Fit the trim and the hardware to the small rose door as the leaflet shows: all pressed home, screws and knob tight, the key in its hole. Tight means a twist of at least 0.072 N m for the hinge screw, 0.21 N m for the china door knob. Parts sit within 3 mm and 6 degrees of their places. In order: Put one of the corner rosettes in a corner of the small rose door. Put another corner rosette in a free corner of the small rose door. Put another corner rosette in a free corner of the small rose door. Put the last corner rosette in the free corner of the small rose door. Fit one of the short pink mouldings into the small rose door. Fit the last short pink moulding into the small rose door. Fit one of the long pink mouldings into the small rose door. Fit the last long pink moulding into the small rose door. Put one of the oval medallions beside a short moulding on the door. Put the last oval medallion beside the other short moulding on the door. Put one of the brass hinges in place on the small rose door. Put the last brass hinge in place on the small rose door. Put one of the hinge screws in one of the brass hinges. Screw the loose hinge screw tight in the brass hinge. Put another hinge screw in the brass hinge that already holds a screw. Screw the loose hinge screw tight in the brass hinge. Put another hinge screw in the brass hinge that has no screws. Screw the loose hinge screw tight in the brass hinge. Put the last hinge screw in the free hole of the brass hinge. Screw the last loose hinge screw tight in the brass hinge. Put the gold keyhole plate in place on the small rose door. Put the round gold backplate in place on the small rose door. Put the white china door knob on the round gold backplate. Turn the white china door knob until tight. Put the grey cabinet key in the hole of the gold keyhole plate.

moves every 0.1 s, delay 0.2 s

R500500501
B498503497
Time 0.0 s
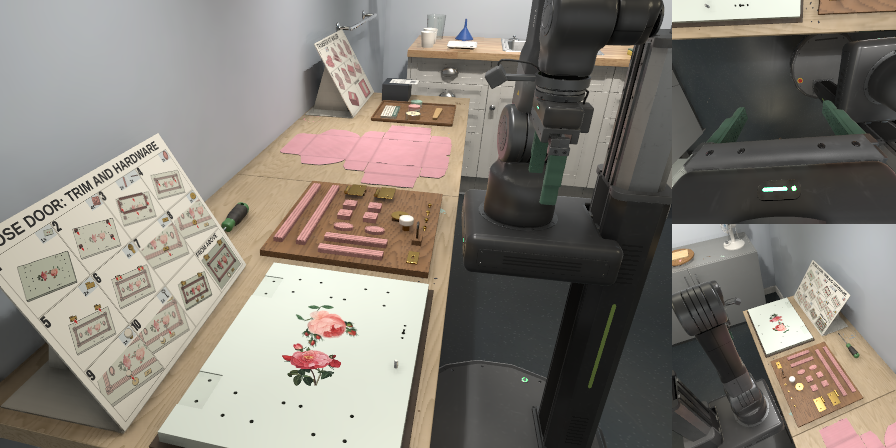C528 R576579429500600500519500598110e599475507

B493511488
B486522476
B479532465
B474540457
B471547450
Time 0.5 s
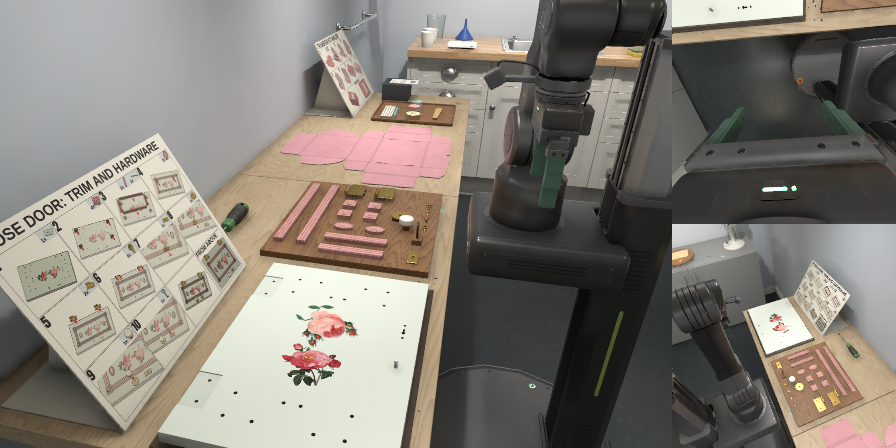C528 R575579423500600500526500597110e603475498

B469551445
B469553443
B469552443
B470549447
B473543453
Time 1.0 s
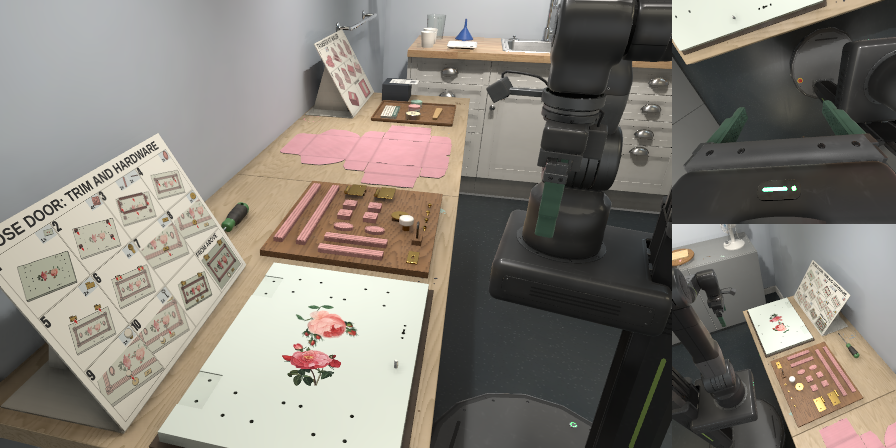C528 R569579401500600500545500589110e612475469

B478536461
R499499503 B483527470
B490516482
hold
hold
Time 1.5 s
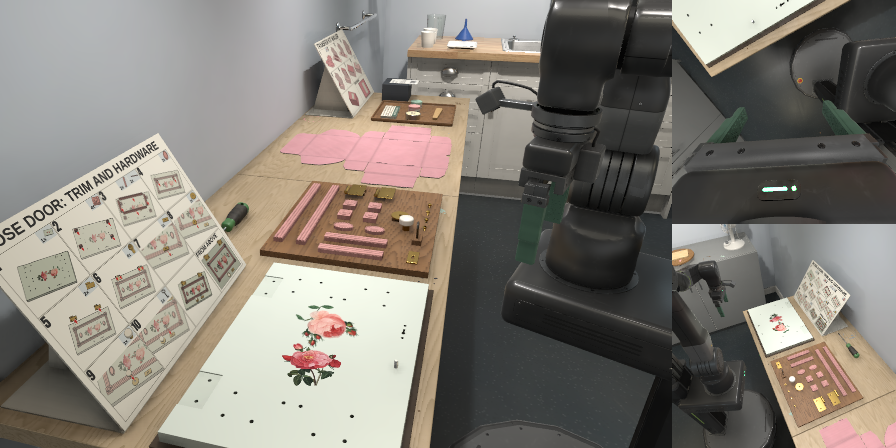C528 R562579388500600500557500582110e614475450

hold
hold
hold
hold
hold
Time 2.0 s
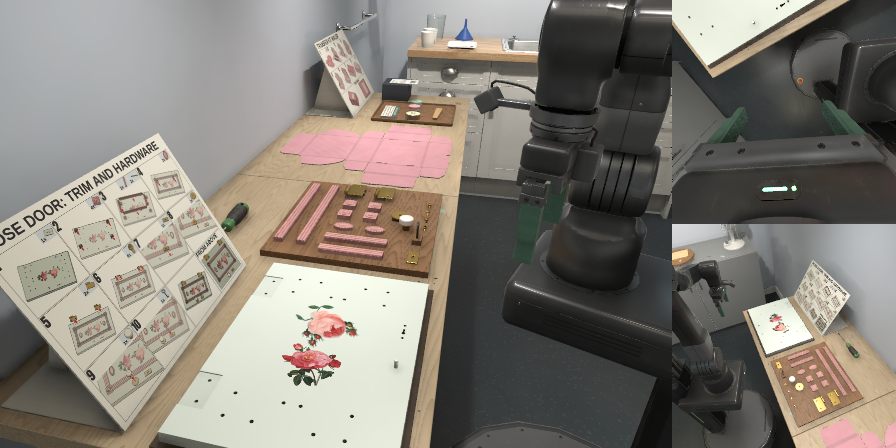C528 R562579388500600500557500582110e614475450

R498501509500500500460
R494503519500499500460
R490506533500498500460
R487509544500497500500
R485510550500497500460
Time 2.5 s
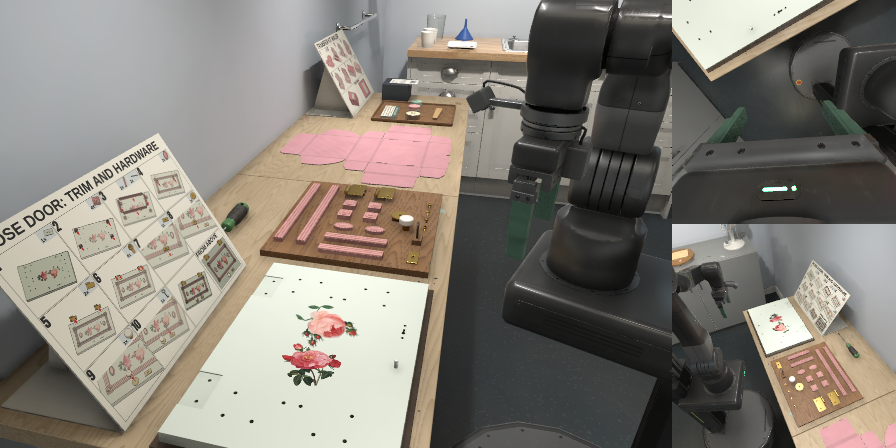C528 R559580396500600500555500583109e615475453

R484510552500497500460
R483510553501497501471
R483510552501496501500
R484510552501496500500
R484510552501497501500
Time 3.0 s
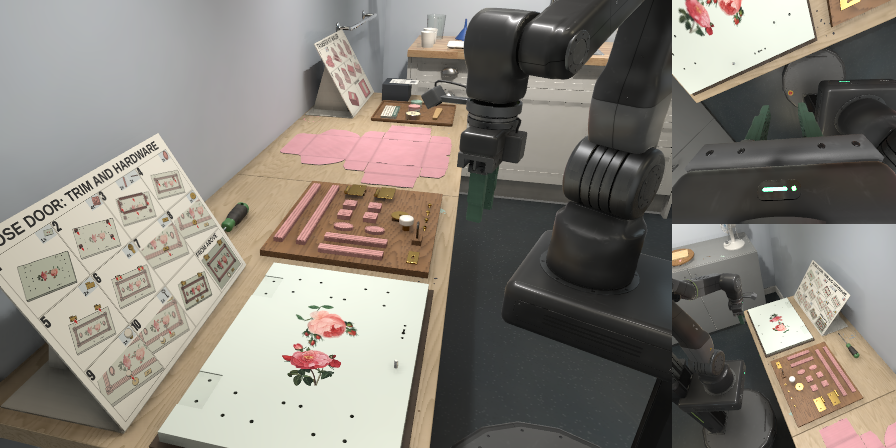C528 R550586424500600499550500587039e620475455

R484510552501497501500
R483510552501496500500
R483510552501496500500
R483510552501496501500
R484510553501496501500
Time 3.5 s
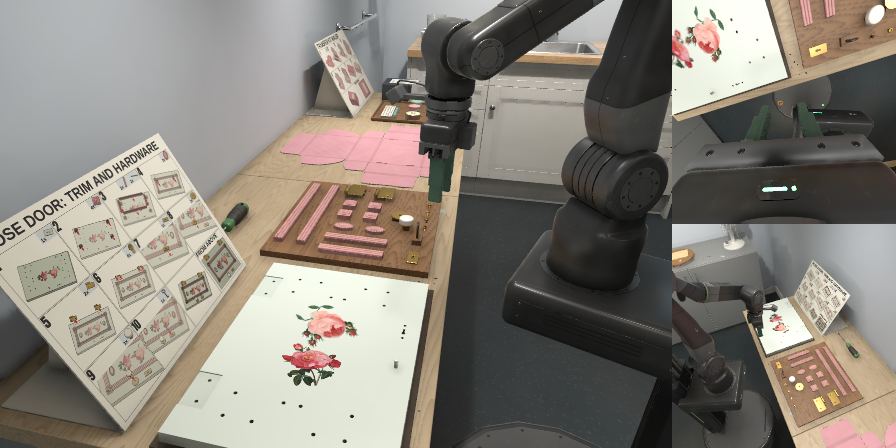C528 R541591452501600499544501590039e613475451

R483510553501497500500
R483510552502497500500
R483510552502496500500
R484510552501496500500
R484511552501497501500
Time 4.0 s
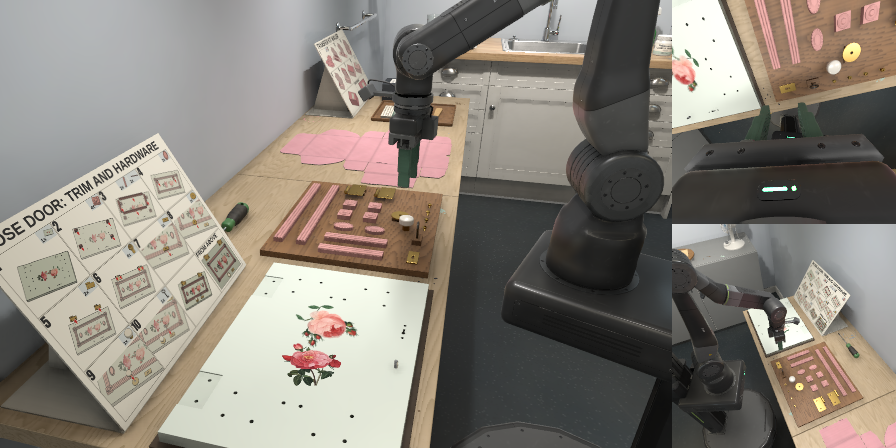C528 R532597481500600499538500593039e595477455

R484513551501497501500
R484516550501496500500
R485524546501496500500
R488534539501496500500
R491542529501496500500
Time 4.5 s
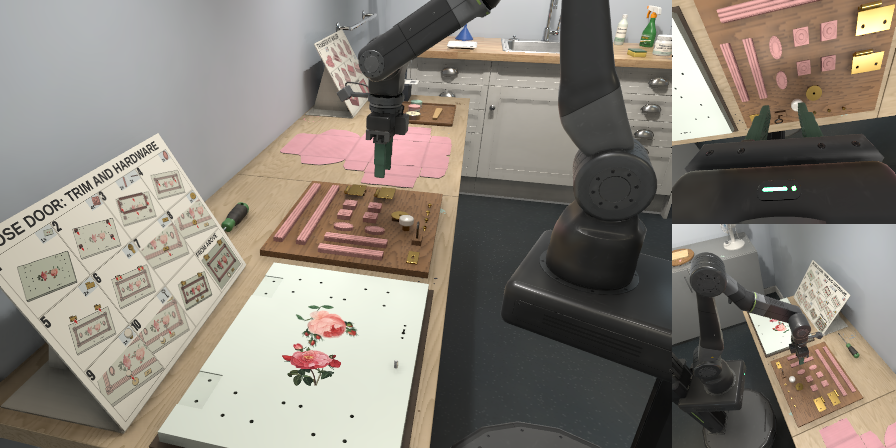C528 R523606508500600499531501595039e576483468

R494547519501497500500
R497543509501497501500
R499535503501497501500
R501522500500498500500
R501512499500499500500
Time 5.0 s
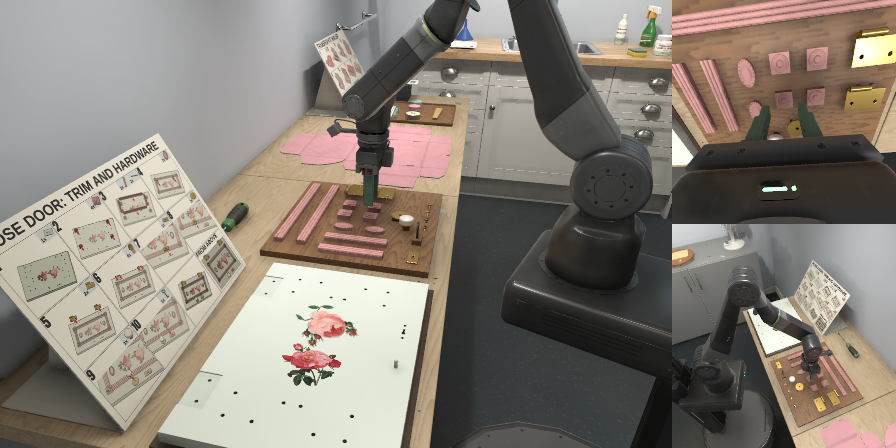C528 R520629517500600500525500597039e559495480

hold
hold
hold
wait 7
R502505500500499500500
R502511499
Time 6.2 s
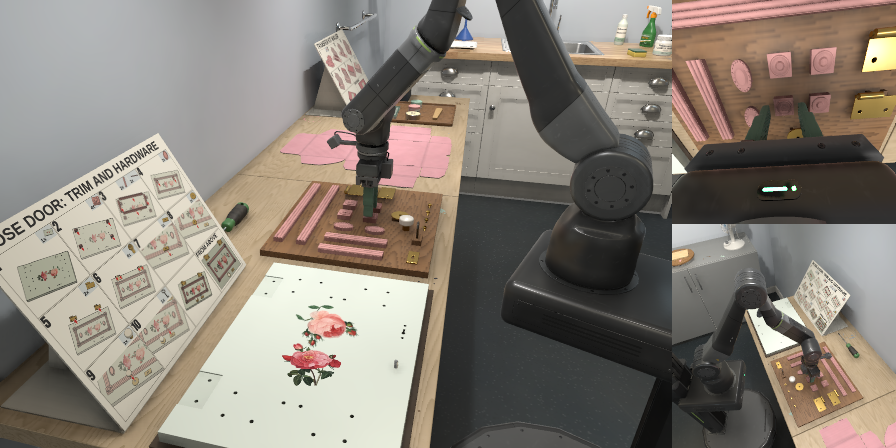C528 R520632517500600500524500597039e556497481

R501512499
R501508499
R501503500
hold
hold
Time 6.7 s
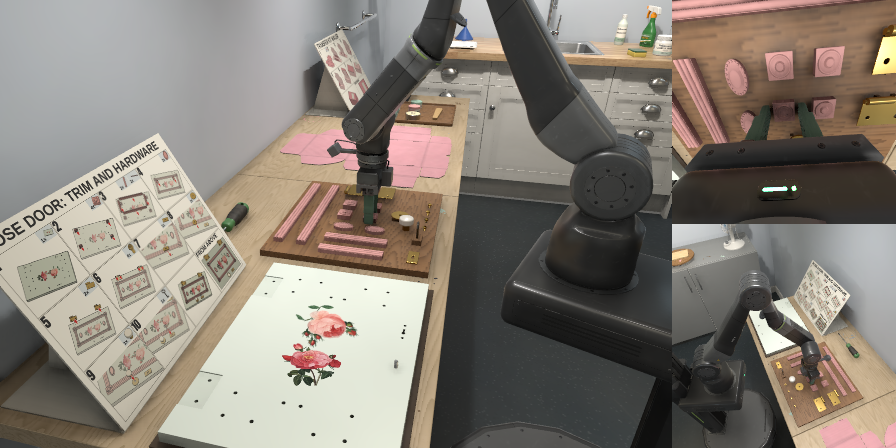C528 R520637517500600500524500597039e553499482

R501500500500500501461
hold
R501499499
hold
hold
hold
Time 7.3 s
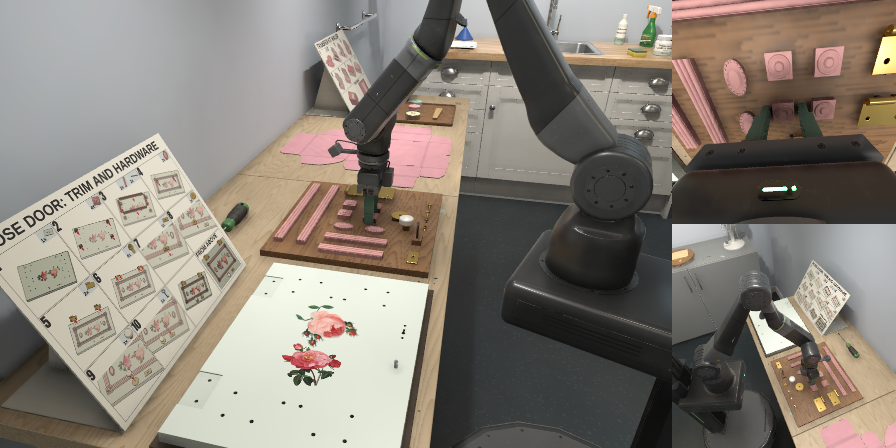C528 R520637517499600500524500597034e554499482

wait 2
R501496500
R501492500
R501486499
R501482496
R502480482
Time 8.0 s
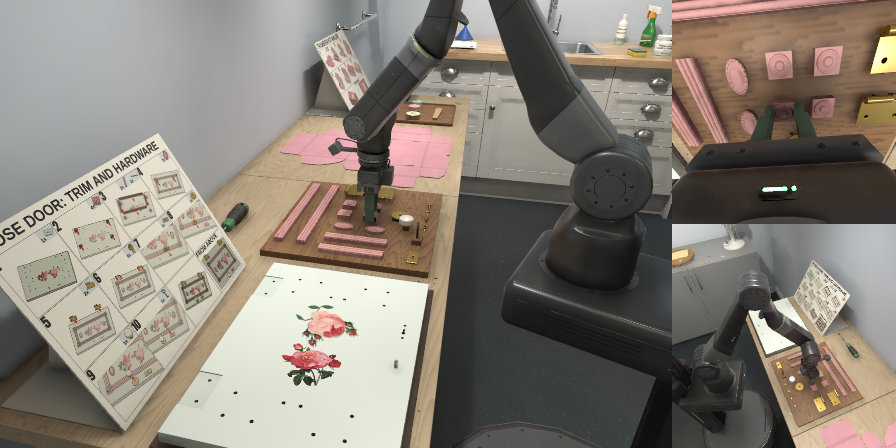C528 R520635517500600500524500597029e556497481

R502481466
R503487454
R503494449
R503498448
R503499447
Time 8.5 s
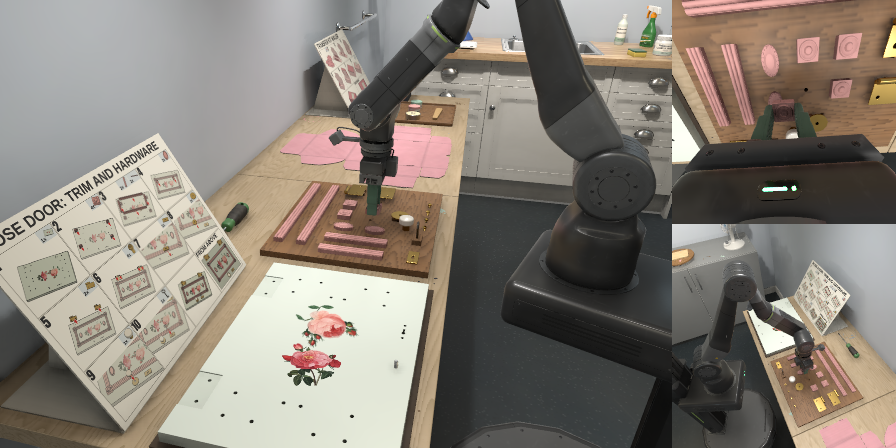C528 R521626501499600500524500597029e562490468

R503500447
R503500447
R503500447
R503500447
R503502447
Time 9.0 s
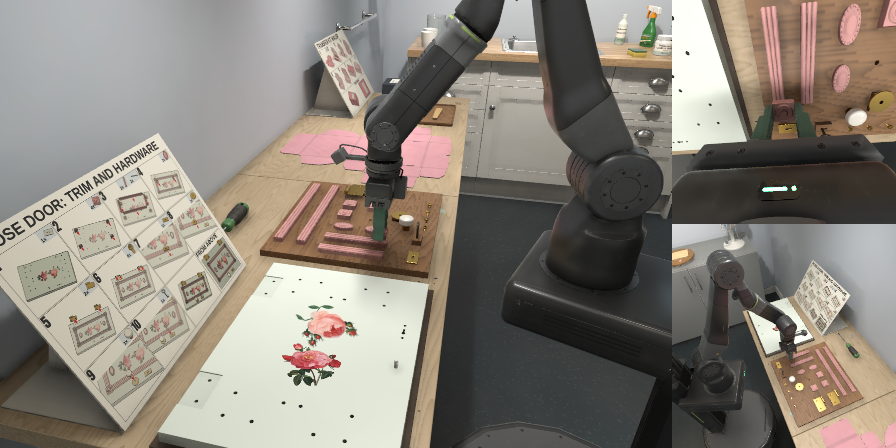C528 R522626472499600500524500597029e566487452

R503504450
R503509458
R502513469
R500511483
R500507494
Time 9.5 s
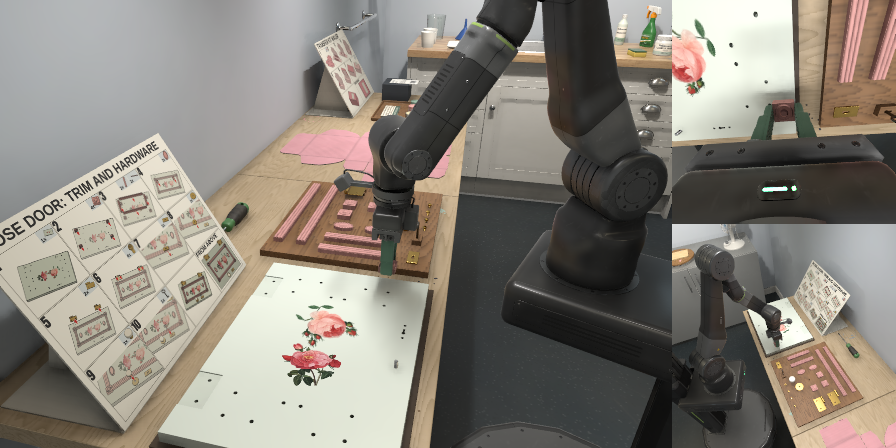C528 R524629446499600500524500597029e565488438

R501504499
R501501500500500500500
hold
hold
hold
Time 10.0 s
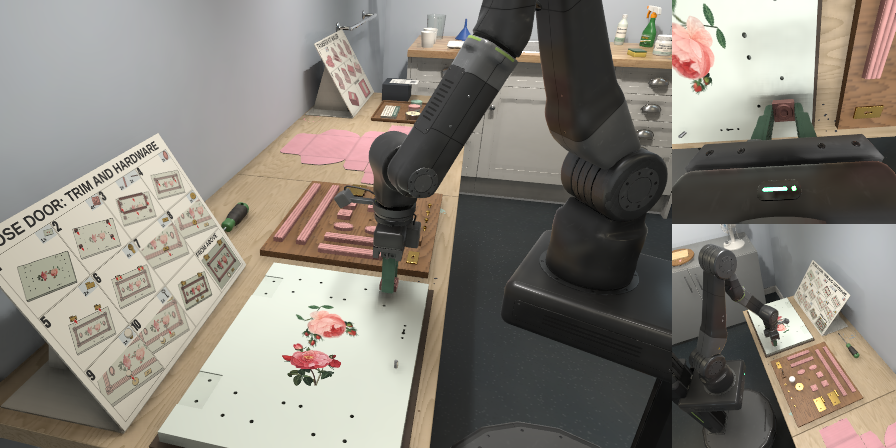C528 R524632442500600500524500597029e563489437

hold
hold
R501500502
hold
hold
R501499500
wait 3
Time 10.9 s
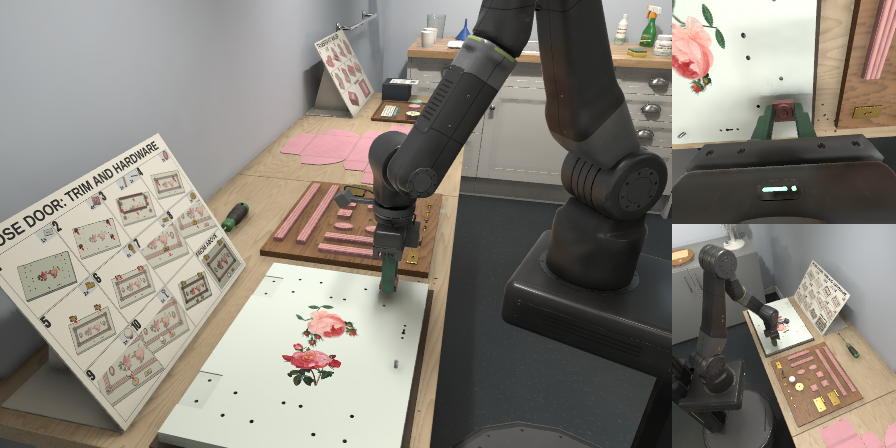C528 R524632443500600500524500597029e563489437

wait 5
R500502501
R500504501
R500504500
R501505500
R501506500
R501507501
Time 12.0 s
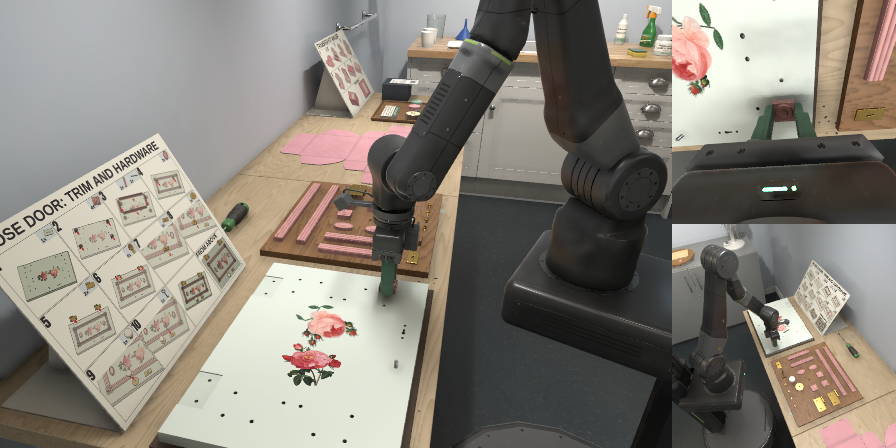C528 R524634443500600500524500597029e561491436

R501504501
hold
hold
R501501501500500500514
R501500501500500500508
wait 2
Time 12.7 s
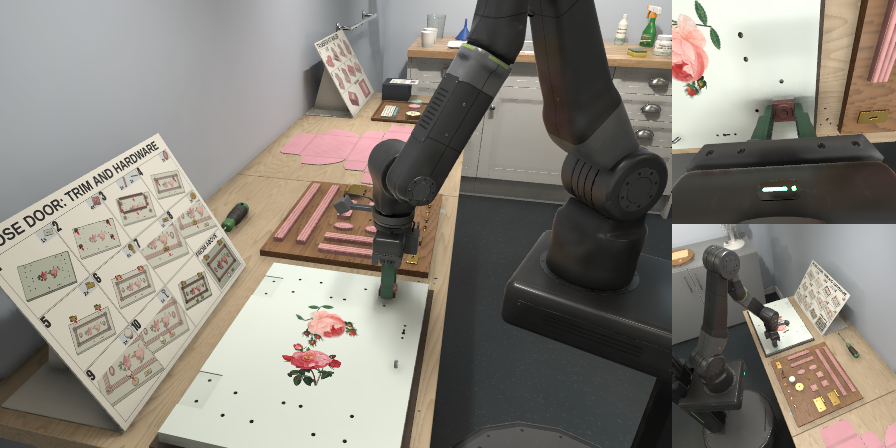C528 R524635443499600500524500597029e560491436

hold
R501498500
R501491500
R500484503
R498480515
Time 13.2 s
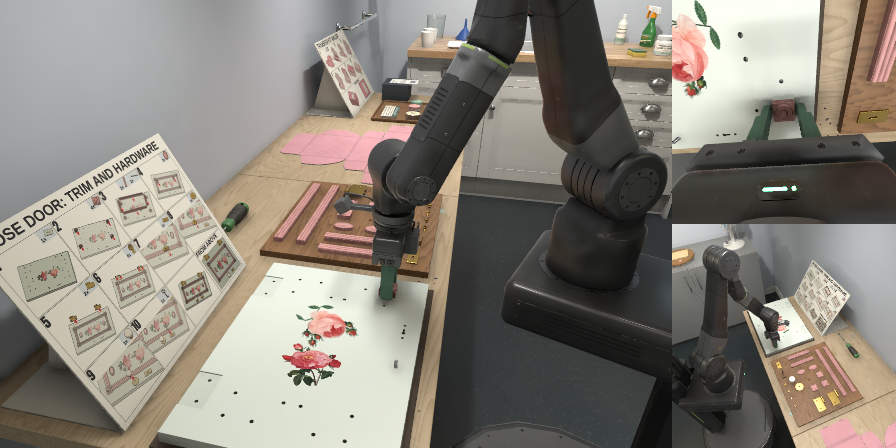C528 R524634443500600500524500597037e561490436

R495481529500500500505
R492487540
R490494547
R489498549500500500497
R490500549
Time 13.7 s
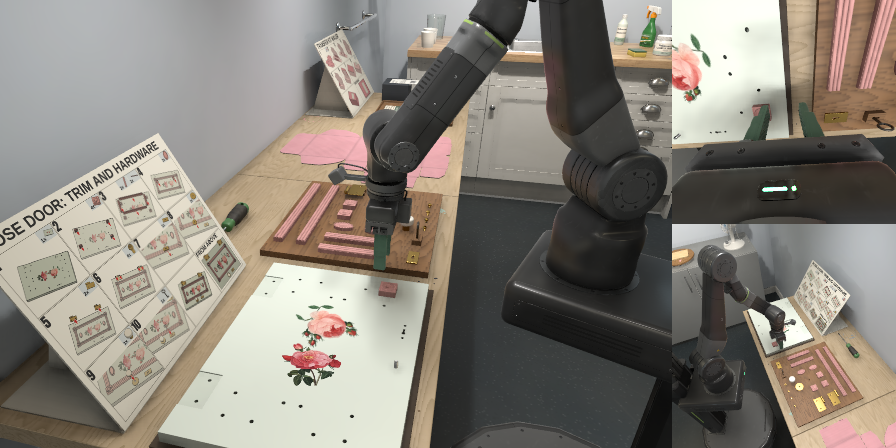C528 R520626459499600499524501597042e565487447

R490500549
R490500549
R489500549
R490500549
R490500549
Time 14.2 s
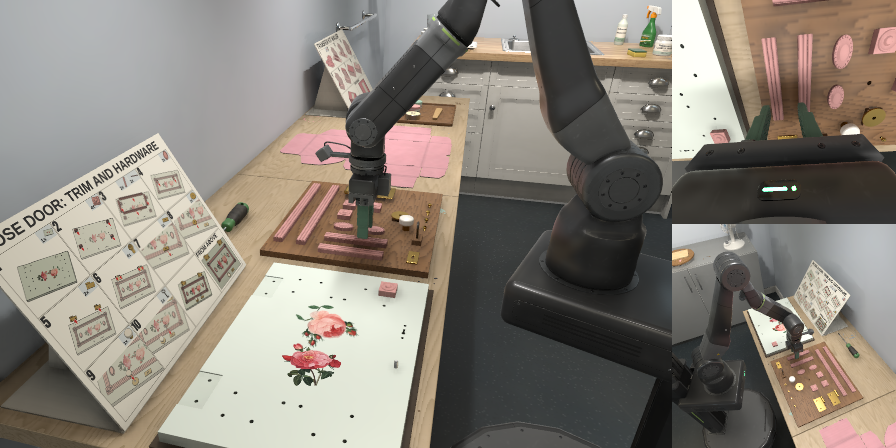C528 R513626486500600499524501597039e559491462

R490500548
R490502548
R490505546
R492509538501500500500
R495512527
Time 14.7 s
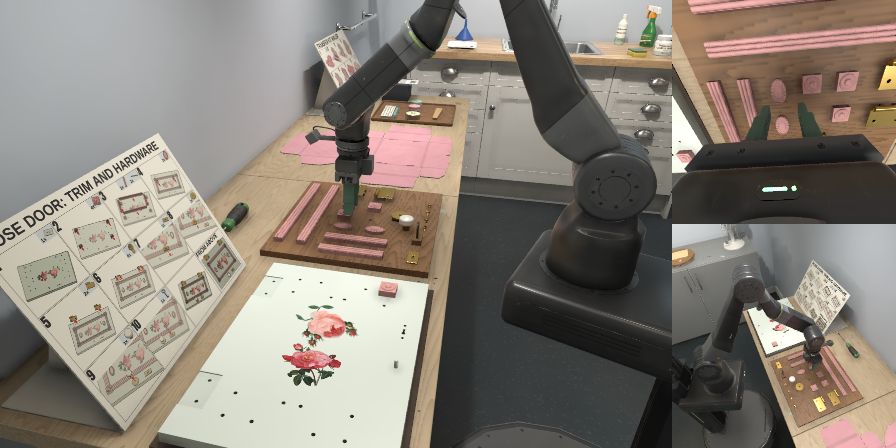C528 R507627513500600499524501597039e554497477

R498510515
R500507505
hold
hold
R500499500
